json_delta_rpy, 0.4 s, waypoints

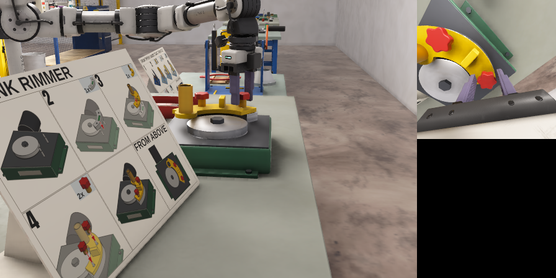R 869 -132 116, 1 0 -100, 54 84 1, 46. Base. Camera 929 -1251 369, -12 94 -31, 99 13 -1

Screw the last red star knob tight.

{"arm": {"position": {"x": 0.1, "y": 0.2, "z": 0.6}, "rotation": {"roll": -0.5, "pitch": 0.2, "yaw": 56.0}}, "base": {"forward": 0.1, "left": 0.0, "turn_left": 0.0}}
